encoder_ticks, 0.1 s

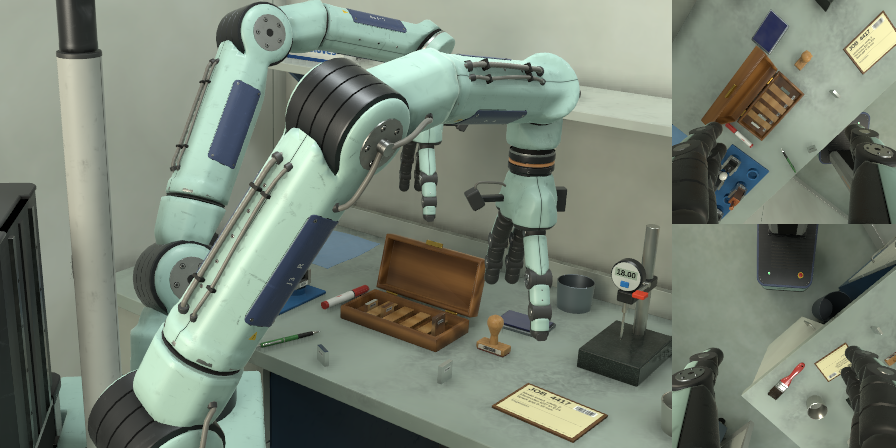R joints -30 31 8 82 -49 97 -76, 531 14 1187, 0 0 -100, 0 100 0, 152, tips 0 -92 177, 15 90 178, -15 90 178. L joints 21 14 -7 80 -44 92 37, 497 565 1156, 0 0 -100, 0 -100 0, 152, tips 0 92 177, 15 -91 178, -15 -91 178. Torso joints 530. Camera 153 -1151 1703, 10 94 -33, 99 -10 2
1702,2397,2137,2982,1486,3150,1181,152,0,-92,177,15,90,178,-15,90,178,2286,2205,1967,2960,1550,3095,2472,152,0,92,177,15,-91,178,-15,-91,178,530

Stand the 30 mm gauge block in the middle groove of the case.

1702,2397,2137,2982,1486,3150,1181,152,0,-92,177,15,90,178,-15,90,178,2286,2205,1967,2960,1550,3095,2472,152,0,92,177,15,-91,178,-15,-91,178,530
